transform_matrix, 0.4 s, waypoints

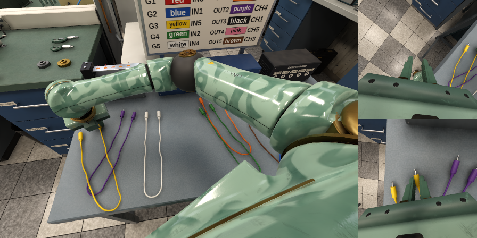R 564 18 17, 34 -4 -94, -12 -99 0, 12. L 466 317 152, 33 0 -94, 1 -100 0, 23. Base. Head -35 53. Camera 140 -42 472, 49 -34 -80, -57 -82 0
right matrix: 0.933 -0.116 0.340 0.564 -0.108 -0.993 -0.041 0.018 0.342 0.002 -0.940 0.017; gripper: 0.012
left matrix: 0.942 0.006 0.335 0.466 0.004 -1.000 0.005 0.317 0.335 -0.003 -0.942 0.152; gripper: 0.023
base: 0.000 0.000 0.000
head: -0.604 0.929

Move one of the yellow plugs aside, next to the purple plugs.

right matrix: 0.921 -0.197 0.337 0.554 -0.185 -0.980 -0.067 0.005 0.344 -0.001 -0.939 0.065; gripper: 0.000
left matrix: 0.942 0.006 0.335 0.466 0.004 -1.000 0.005 0.317 0.335 -0.004 -0.942 0.152
base: 0.000 0.000 0.001
